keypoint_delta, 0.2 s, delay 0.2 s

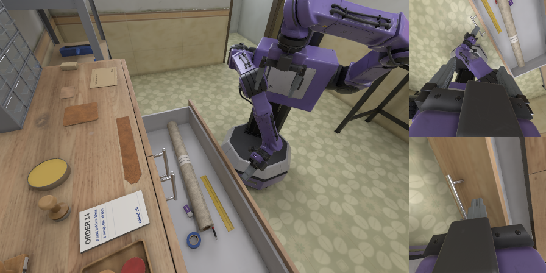R 236 761 467, -60 57 -56, -63 -77 -12, 1. L 235 299 509, 0 100 0, -93 0 37, 94. Camera 899, 4 72 69, 100 -5 0

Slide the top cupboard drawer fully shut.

R490500496502504500497497499 L500500500
